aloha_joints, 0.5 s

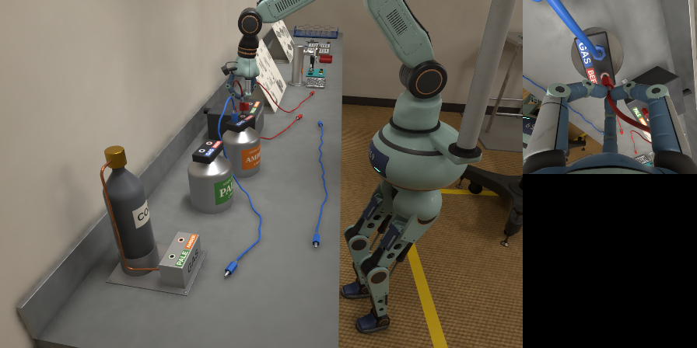R joints 9 29 85 0 54 71, 573 -97 1076, 12 -4 -99, 16 -99 6, 4, tips 0 -13 133, 7 6 132, -7 5 131. Torso joints 316. Base. Camera 687 1077 1516, -13 -84 -53, -99 15 1
[0.162, 0.500, 1.490, -0.005, 0.948, 1.245, 0.03, 0.000, -0.013, 0.133, 0.007, 0.006, 0.132, -0.007, 0.005, 0.131, 0.316, 0.000, 0.000, 0.000]

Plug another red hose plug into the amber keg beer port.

[0.166, 0.505, 1.515, 0.007, 0.910, 1.236, 0.00, 0.000, -0.002, 0.126, -0.005, -0.002, 0.121, 0.004, -0.003, 0.121, 0.316, 0.000, 0.000, 0.000]
